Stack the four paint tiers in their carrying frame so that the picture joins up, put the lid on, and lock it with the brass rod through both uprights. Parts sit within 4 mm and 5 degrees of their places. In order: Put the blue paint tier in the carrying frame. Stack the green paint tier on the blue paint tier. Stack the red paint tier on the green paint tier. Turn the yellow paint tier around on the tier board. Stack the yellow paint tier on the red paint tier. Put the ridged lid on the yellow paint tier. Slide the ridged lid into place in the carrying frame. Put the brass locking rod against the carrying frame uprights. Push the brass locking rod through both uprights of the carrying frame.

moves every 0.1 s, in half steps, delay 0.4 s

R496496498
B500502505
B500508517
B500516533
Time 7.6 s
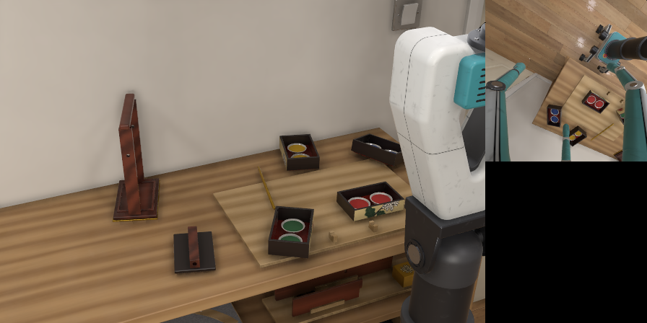C530 R629642577500600500408500461175t500404700i583548700m417548700e703583531

B499523547
B498529559
B498532567
B498533570
R492498498 B498531568
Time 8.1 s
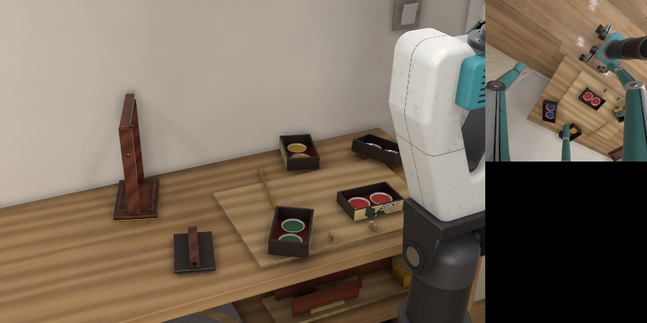C530 R619642579500600499410500455175t500404700i583548700m417548700e696584537

R497498499 B499528562
B499523551
R506500501 B499516537
B499509521
hold
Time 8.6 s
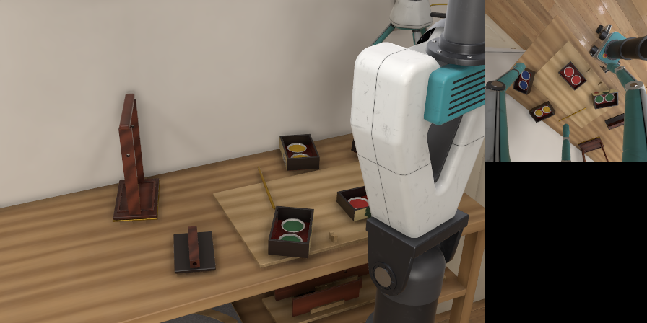C530 R572642577501600500424500435175t500404700i583548700m417548700e661585557

R508500502
hold
hold
hold
hold
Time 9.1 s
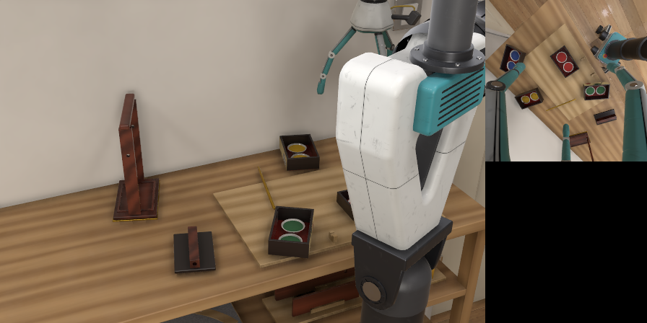C530 R557642574501600500430500428175t500404700i583548700m417548700e644582562

R501502506500486500500t500503500i499499500m501499500 B500500500
R508510521501470502500t500510503i487493504m513493504
R515516533501458502500t500502500i498499500m502499500
R519518538499454503500t500504499i497498499m503498499
R519518538499454503500t500507498i496498497m504498497
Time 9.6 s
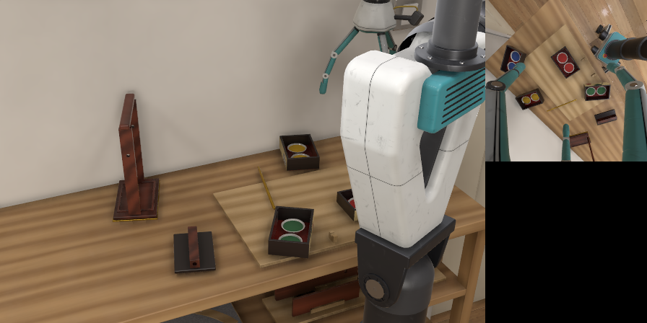C530 R558642575500600500431500428175t500404700i583548700m417548700e644583562

R519518538499452503500t500507502i490494503m510494503
R518518536502452503500t500501500i501500500m499500500
R518518536502452503500t500503499i499499499m501499499
R519520538502452503500t500508499i495497498m505497498
R520520540502452503500t500511500i492496499m508496499
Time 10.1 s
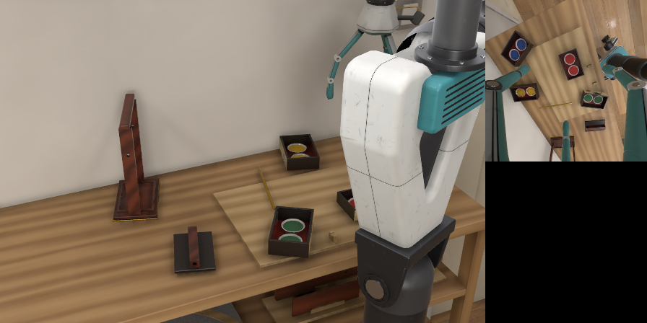C530 R561646582499600499453499412156t500415700i573542700m427542700e647576559

R521522539501452502500t500511500i490495500m510495500
R520520537500452504500t500510501i487493502m513493502
R519520538499452503500t500525500i468481500m532481500
R519520538500452504500t500501499i500500499m500500499
R517520539502452503500t500500499i504502498m496502498
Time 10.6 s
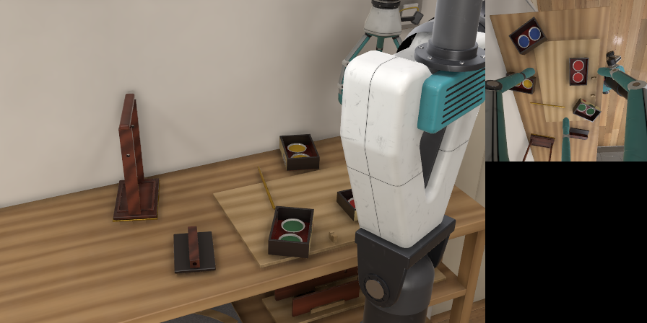C530 R564650590497600499485498401138t500425700i566538700m434538700e648571557

R517520539502452503500t500500499i505503499m495503499
R519518538501452502500
R519518538501452502500t500501500i499499500m501499500
R519516538501452502500t500503500i497498500m503498500
R519518538502452503500t500506500i493496500m507496500
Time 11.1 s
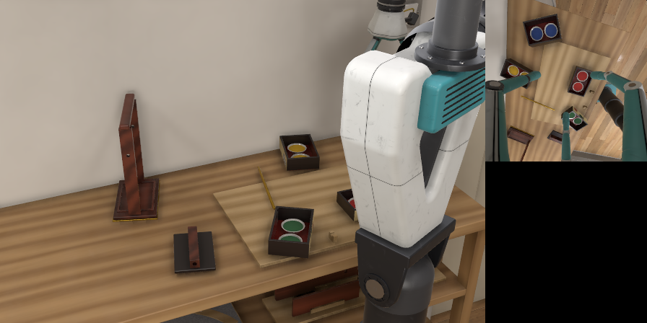C530 R568655598495600497518498402113t500437700i554531700m446531700e649571556

R519518538502454503500t500504500i497499500m503499500
R520518537500454504500t500510499i487493499m513493499
R520518537499452503500t500502500i498499500m502499500
R520520537501452502500t500507500i496497500m504497500
R518522536502452503500t500505501i496497501m504497501
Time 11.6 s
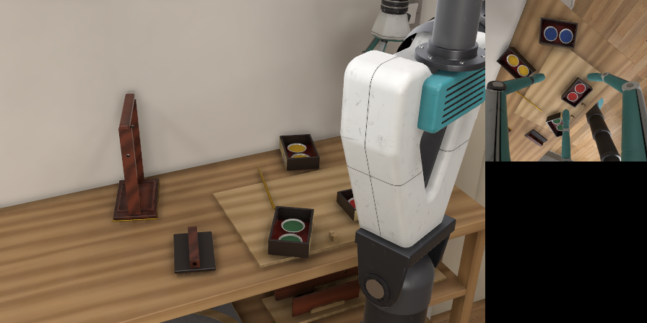C530 R571659606495600496549499413093t500447699i546526700m454526700e648574558

R517522534503452505500i496497500m504497500
R517522532503452505500t500505500i496498500m504498500
R516522530504452507500t500505500i495498500m505498500
R516524530504452507500t500505500
R514524531504452507500t500507499i491495498m509495498
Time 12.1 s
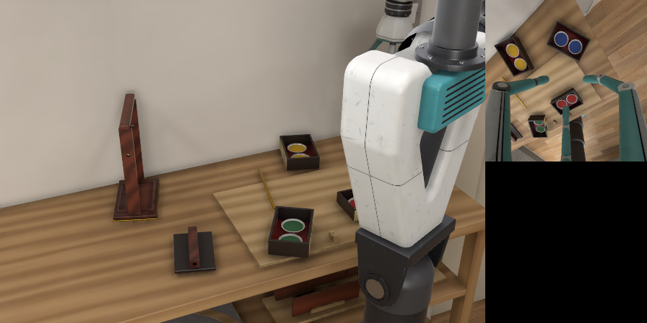C530 R575663614494600494574500433074t500456699i538521700m462521700e647578559

R514526531504452507500t500521495i475485493m525485493
R516526530503452505500t500504500i498498500m502498500
R516524530503452505500t500505500i496498500m504497500
R516524530503452505500t500493503i510506504m490506504
R516526530504452507500
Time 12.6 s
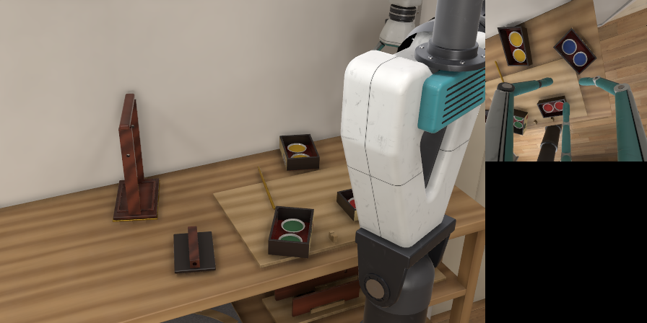C530 R578668621491599493592505461054t500465699i528517698m472517698e645581561

R516526530504452507500t500499501i503502501m497502501
R516526530504452507500t500501500
R516524530504452507500t500503500i497498500m503499500
R516524530504452507500t500504499i495497499m505497499
R516524530503452505500t500512497i485491496m515491496
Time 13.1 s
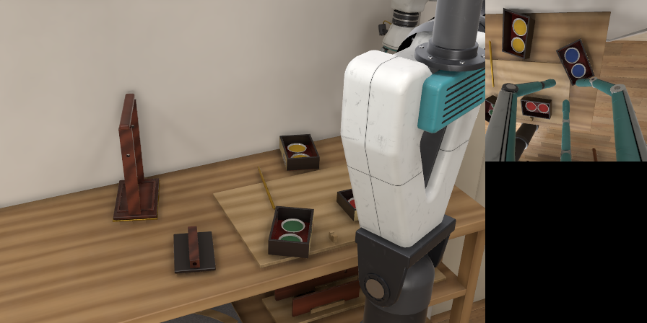C530 R581674627490599492599510493048t500469700i526515700m474515700e643587563

R516524530503452505500t500501500i499499500m501499500
R516524530504452507500t500508499i490494498m510494498
R516524530504452507500t500497502i505503503m495503503
R517524532504452507500t500500501i502501501m498501501
R516524530503452505500t500498501
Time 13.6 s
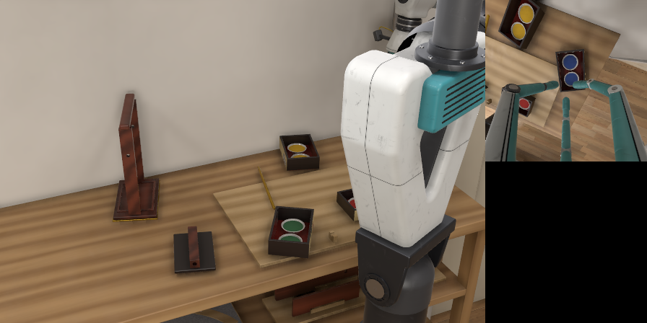C530 R584679634488599490596514526026t500479698i516509697m484509697e640593565

R516526530503452505500t500502500i499500500m501500500
R514526531503452505500t500506498i492496498m508496498
R515522528503454505500t500502500i499499500m501499500
R512516519505468504500t500506499i493495498m507495498
R505506509504482502500t500498501i503502501m497502501
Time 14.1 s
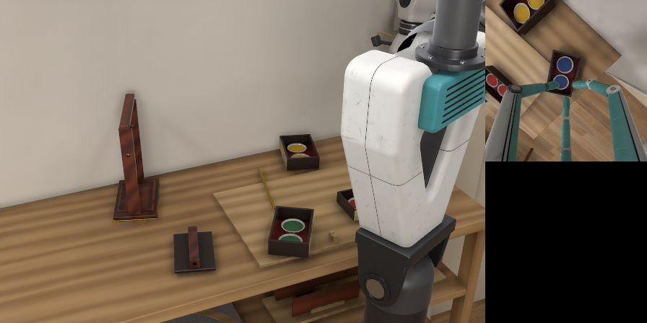C530 R588685641487598488581518556031t500478699i519511699m481511699e635601567

hold
hold
Rm498501501
hold
hold
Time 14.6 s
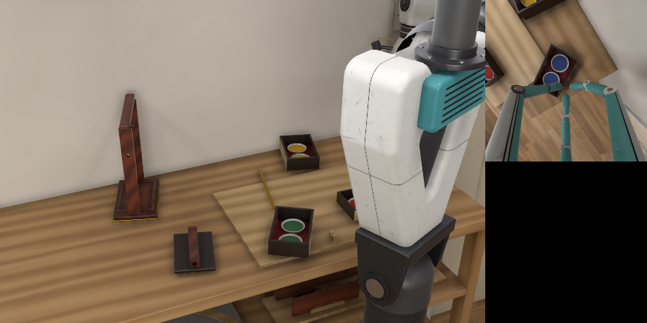C530 R590689645487598486565519574021t500482699i514508698m486508698e628606570

hold
R500496493
R501494490
hold
R500492493
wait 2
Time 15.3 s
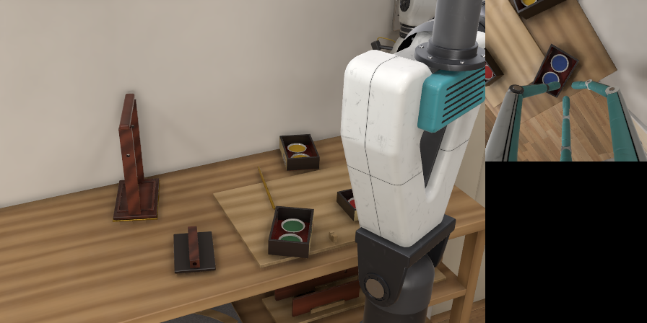C530 R590689645487598487565519574027t500480699i517510699m482510700e628606570

hold
R502512496497500502500
R502526496493500507500m501499499
R501538497489498509500t500504499i495497499m507496498
R501542497489498509500t500499500i501500500m501500500
R501542497489500509500t500500501i501500501m499501501
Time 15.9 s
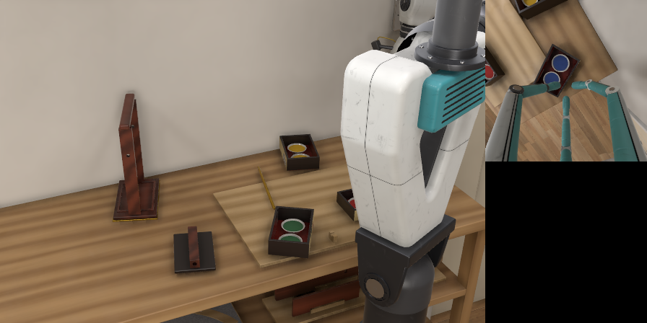C530 R590688645487598487565519574027t500480699i517510699m482510700e629605570

R501542497489500509500
R501544497490500511500
R500542496490500511500
R500530493
hold
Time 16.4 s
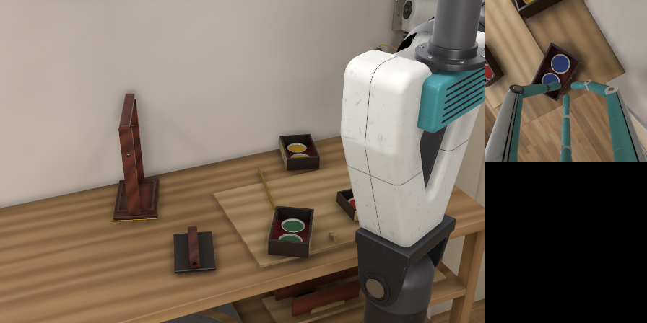C530 R590695645482596480563527573025t500480699i516509699m485509699e622610572

hold
hold
hold
R499496491500500500500
hold
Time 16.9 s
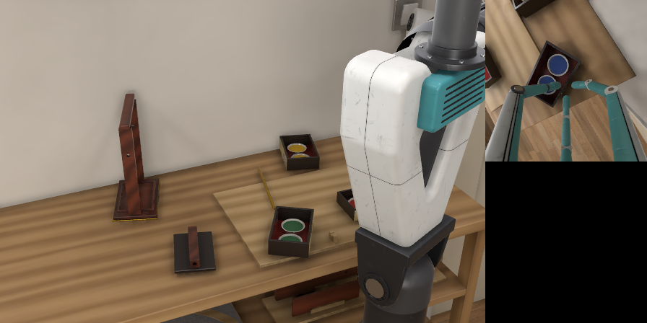C530 R590703645476593474561536571026t500481700i517510700m484510700e611614576

hold
hold
hold
R498500489
R497504488
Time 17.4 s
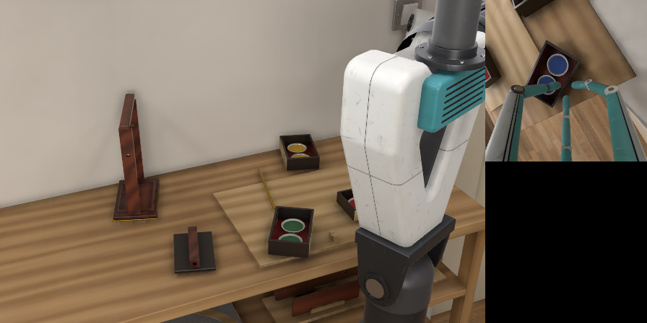C530 R590703645476593474561536571026t500481700i517510700m484510700e610614576

R496508486
R496510486
R495510484
R493510485
R494510487
R494510487
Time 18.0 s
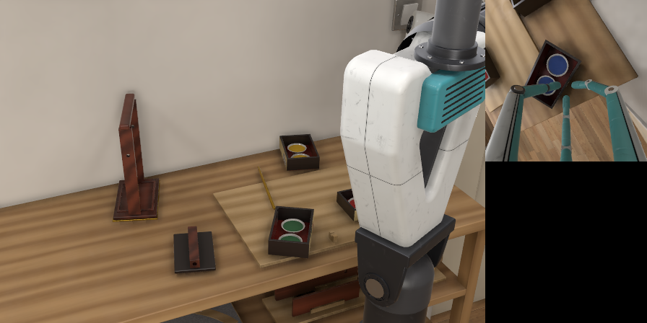C530 R590704645476593474561536571026t500481700i517510700m484510700e610614576

R496510486
R496510486
R497508488
hold
hold
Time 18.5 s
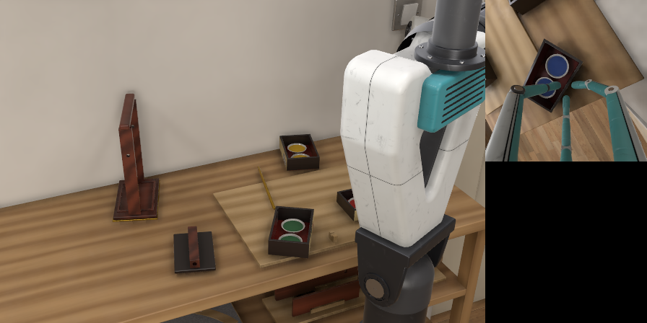C530 R589708644476593474561536571026t500481700i517510700m484510700e610616575

hold
hold
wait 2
R499494487
hold
hold
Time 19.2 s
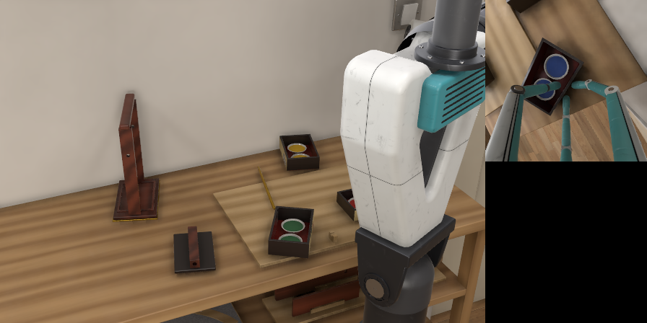C530 R588710644476593474561536571026t500481700i517510700m484510700e609617575

hold
R498494489
hold
hold
R500496493t500502500i498499500m501499500
R501496494t500506498i494497498m506496498
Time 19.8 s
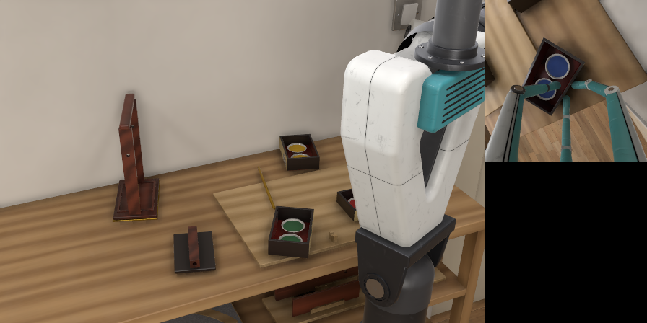C530 R588709643476593474561536571026t500481700i517510700m484510700e611617574

R501496494t500514495i483490494m517490494
R503496493t500503499i496498499m503498499
Rt500508498i490494497m509494497
Rt500495502i508504503m491504503
R500494493t500494502i509504503m491504503
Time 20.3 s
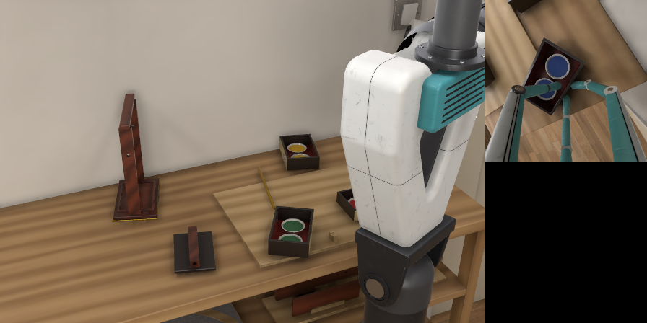C530 R588709643476593474561536571021t500483700i515509699m485509699e610617575

Rt500495502i504501503m495502503
Ri497498501m502498501
Rm505497500
Ri494497500m505497500
Ri494497500m505497500
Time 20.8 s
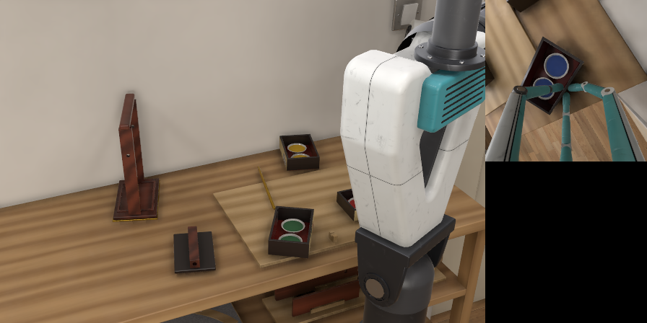C530 R589710643476593474561536571015t500485699i512507699m488507699e609617575

Ri494497500m505497500
Ri496497499m506497499
Rt500510497i488492494m511494495
Rt500527490i469482482m530483483
Rt500539481i453473467m546475468
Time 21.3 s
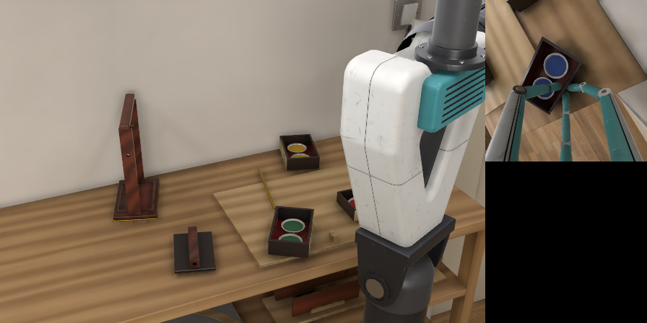C530 R589710644476593474561536571009t500484700i506504700m492504700e609617575

Rt500541478i450471462m549473463
Rt500539480m549473464
Rt500537481
Ri452470463m549472464
hold
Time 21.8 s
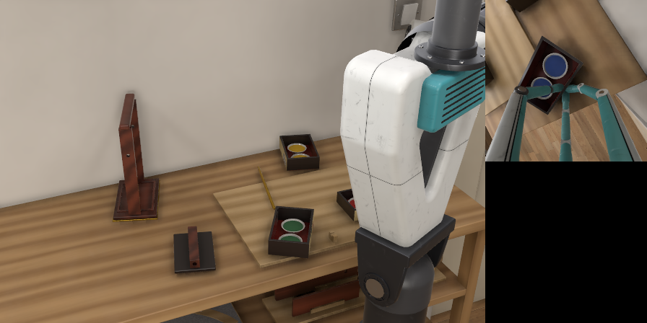C530 R589710644476593474561536571000t500490698i502502699m496502699e609617575

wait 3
R500490488
R501486490
R501484490
R500482493
R499482491
R499480491502500499500
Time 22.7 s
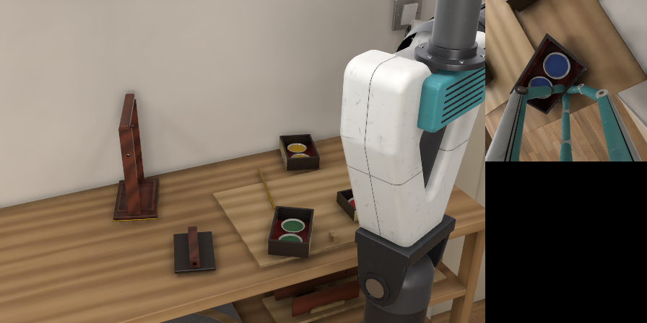C530 R589710644476593474561536571000t500491697i502503699m496502699e609617575

R497478488503500498500
R494474483505500497500
R490472480507500496500
R486470478507500496500
R486470478507500496500
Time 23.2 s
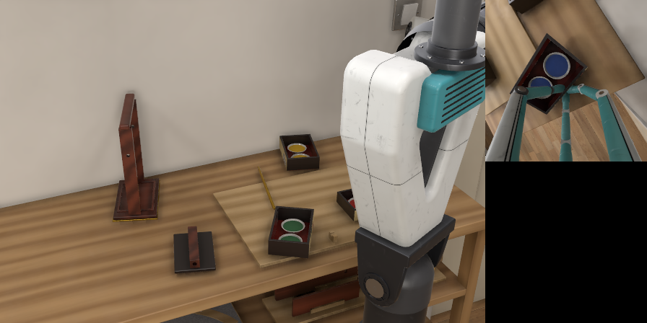C530 R589707644476594474561535571000t500491697i502503699m496502699e611616575

R487472480507500496500
R487472480506500494500
R487474480506500494500
R490480483
hold
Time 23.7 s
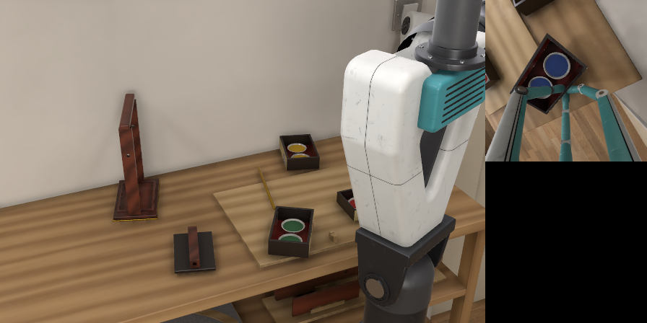C530 R587703642479595478562530572000t500491697i502503699m496502699e621614571

hold
R500494496
hold
hold
hold
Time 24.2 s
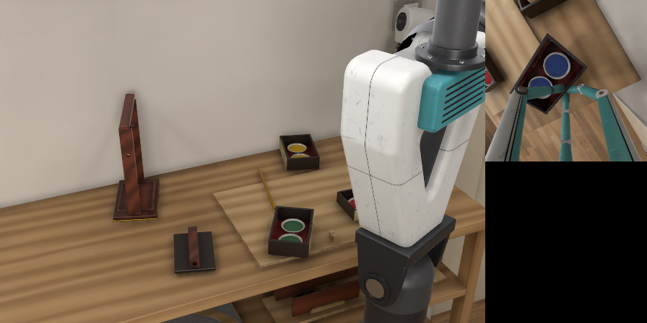C530 R585700639483597481563525573000t500491697i502503699m496502699e627611569

hold
R502496499
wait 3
R500496496
hold
hold
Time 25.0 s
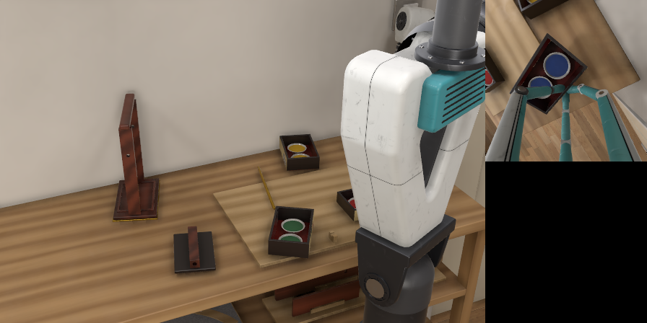C530 R585700640482597481563526573000t500491697i502503699m496502699e627611569

R491486489500502500500
R480478482502506499500
R472472477502508499500
R470470474502508499500
R470470474500508500500
R470470474500508500500
R459472471500508500500
R449474470502510499500
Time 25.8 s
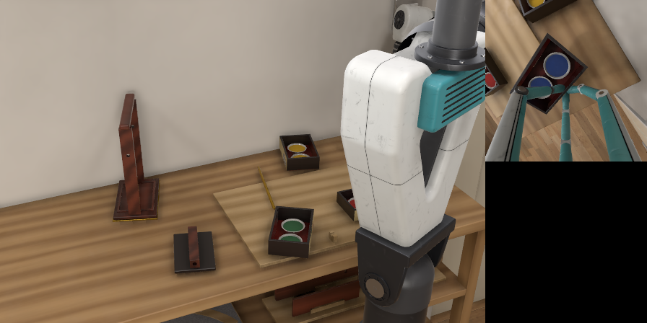C530 R583698638483597482565525572000t500491697i502503699m496502699e629610569

R441476468501510497500
R436476469501510497500
R435478467501510497500
R435480467502512499500
R436482464500512500500
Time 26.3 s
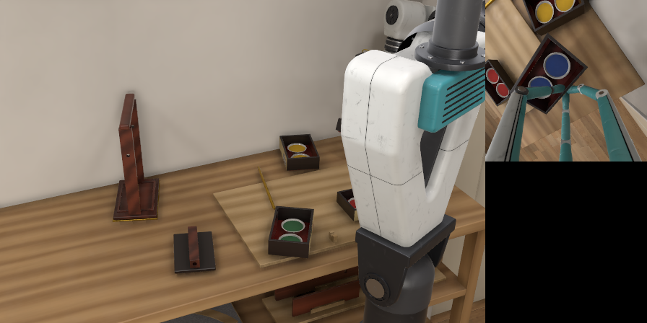C530 R576693634483597484569524568000t500491697i501503699m496502699e632607568

R435484467500512500500
R431488468502510499500
R425492466501510497500
R421496464501512497500
R419496463501512497500
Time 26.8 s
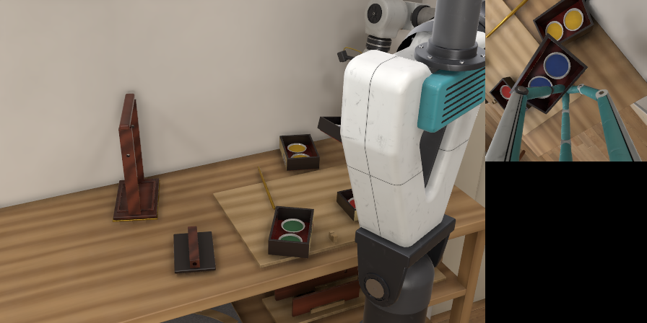C530 R563690628483598486575522563000t500491697i501503699m495502699e631607568

R419496463502512499500
R420496462502510499500
R420496462502510499500
R419498463502510499500
R419498463502512499500
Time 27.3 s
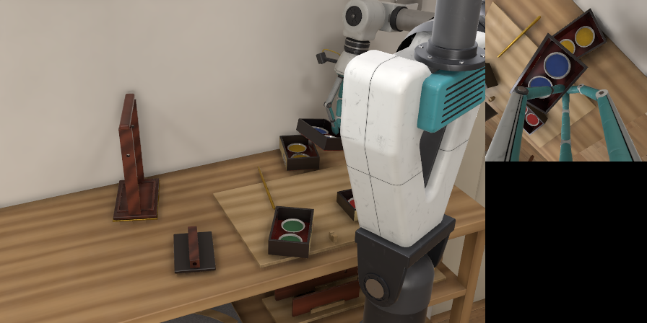C530 R549689622484598488580520557000t500491697i501503699m495502699e626611570

R420500465501512497500
R420498465501512497500
R418500466501510497500
R416500467502510499500
R418500466502512499500
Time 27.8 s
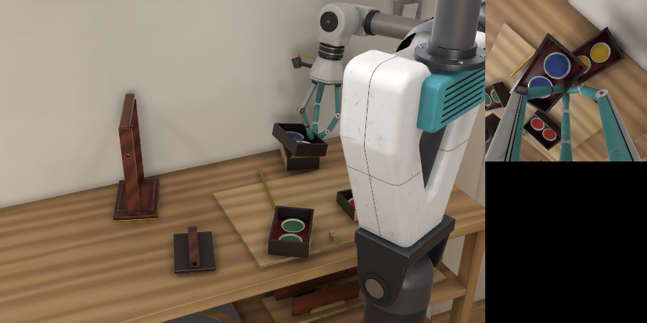C530 R533689616484598490584519551000t500491697i501503699m495502699e618616572

R420500465503512498500
R421500464503512498500
R421498464502512499500
R422498466502510499500
R422496468502510499500
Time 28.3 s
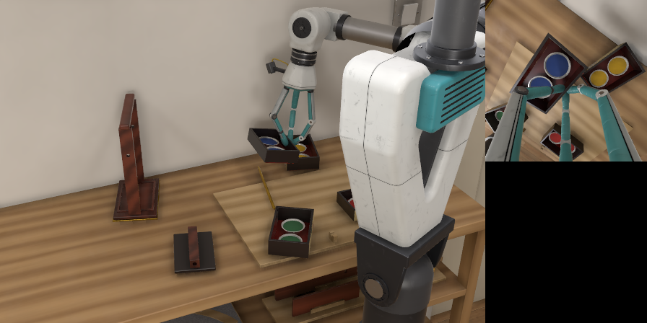C530 R516690610486599492588517545000t500491697i501503699m495502699e606621575

R423496467502510499500
R421496467502512499500
R421500464501512497500
R423508467503510498500
R427516472502510499500
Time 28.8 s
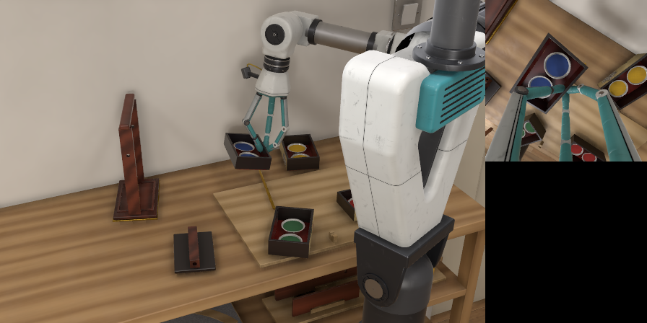C530 R501691603487599494591515538000t500491697i501503699m495502699e594624576

R433524475502508499500
R434526477502508499500
R436528476502508499500
R434528477502508499500
R434528477502508499500
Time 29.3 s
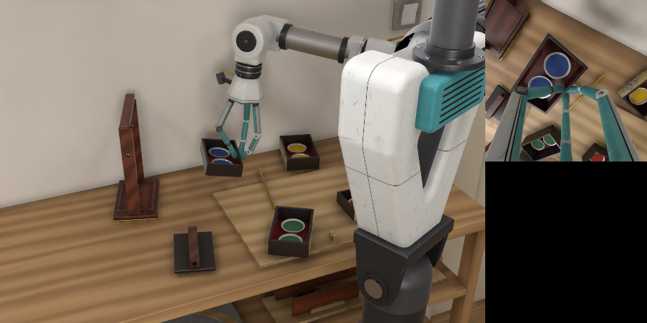C530 R486692598488599496594513531000t500491697i501503699m495502699e580627575

R437524478502508499500e435514479
R445520480
R458514481
R466510483
R472506485
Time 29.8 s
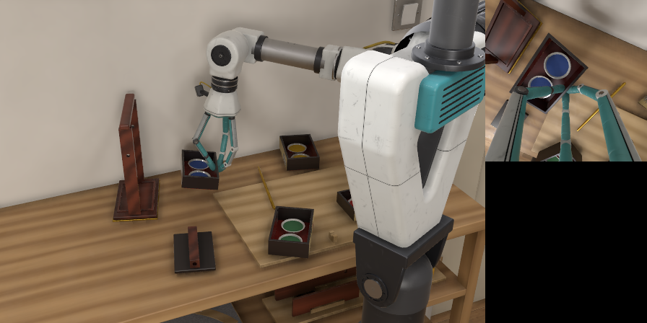C530 R473698594489599497596511526000t500491697i501503699m495502699e567629573

R479504489
hold
hold
hold
hold
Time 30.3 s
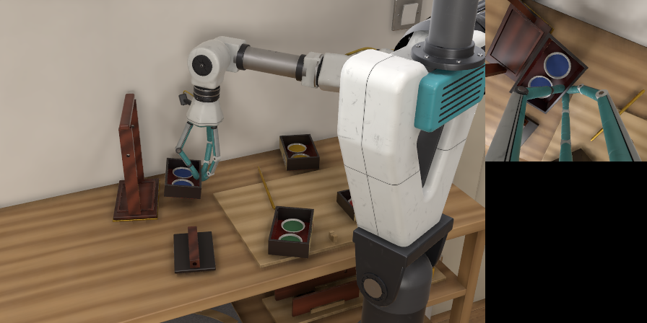C530 R464702591490599497597511523000t500491697i501503699m495502699e558631570

hold
hold
hold
R502498499
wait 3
R493498497499500503500
R488498496501500506500
R481500493501500509500
R479500492501500509500
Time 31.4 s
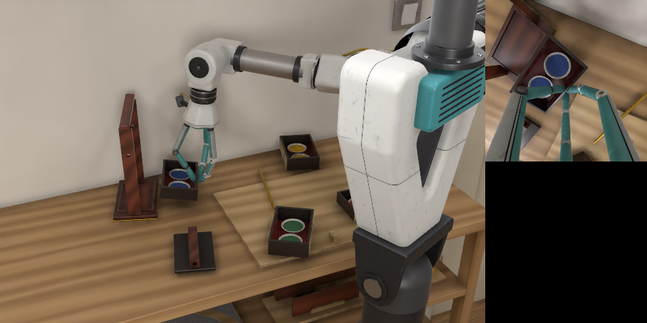C530 R462703591489599498597511524000t500491697i501503699m495502699e557631569

R480502494499500510500
R480502494499500510500
R480502494500500512500
R480502494500498512500
R480502494500498512500
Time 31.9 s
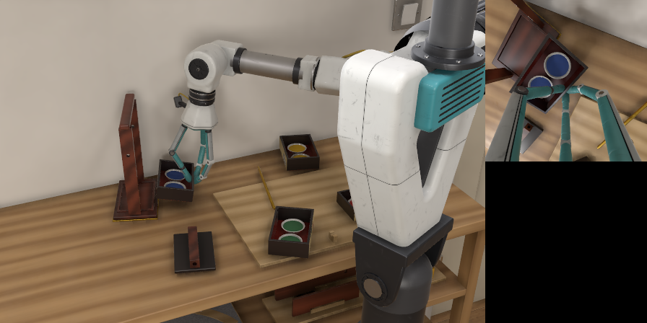C530 R459703590486599498596515524000t500491697i501503699m495502699e557632569

R480502494499498510500
R485500495500500507500
hold
hold
hold
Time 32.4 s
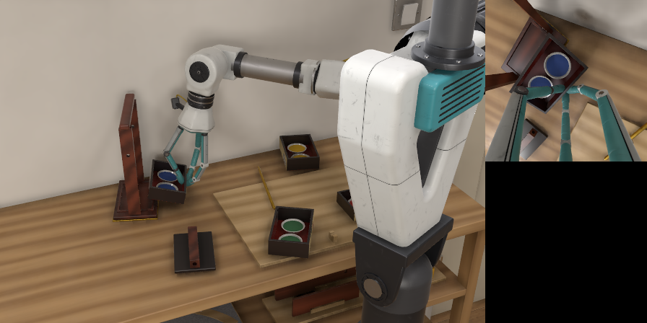C530 R455704590479598497595521524000t500491697i501503699m495502699e557633568

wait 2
R497498495
R494498494
R491498494
R491498494
R490500495
R487500494
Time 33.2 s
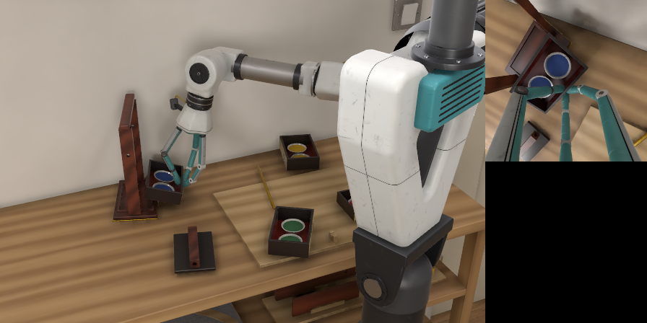C530 R453705589476597497594524524000t500491697i501503699m495502699e557634567

R486498497
R486496497
R486494497
R486494497
R483496496
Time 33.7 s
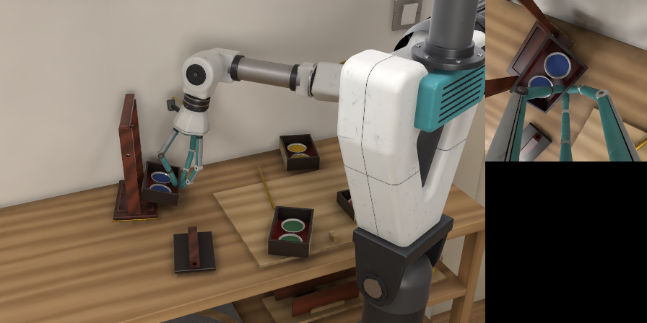C530 R451705589476597497594524524000t500491697i501503699m495502699e555634567

R485496498
R483496496
R485498498
R485496495
R484496493
